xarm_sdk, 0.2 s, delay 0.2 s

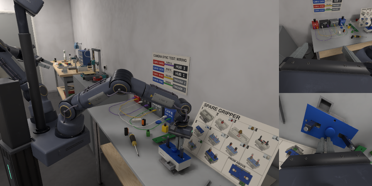R 317 -700 953, 0 0 -100, -9 100 0, 8. L 250 340 1284, 69 -58 -43, -66 -75 -5, 110. Base. Camera -451 -1004 1497, 77 56 -30, 59 -81 0
right.set_servo_cartesian([317.5, -700.1, 953.0, 179.8, -0.1, -175.0])
right.set_gripper_position(60)
left.set_servo_cartesian([249.6, 340.1, 1284.2, -172.8, -64.1, -47.7])
left.set_gripper_position(850)
base.move(0.0, 0.0, 0.0)

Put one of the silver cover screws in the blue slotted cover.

right.set_servo_cartesian([317.8, -700.9, 953.0, 179.6, -0.2, -176.5])
right.set_gripper_position(4)
left.set_servo_cartesian([249.9, 339.7, 1284.3, -172.9, -64.0, -47.6])
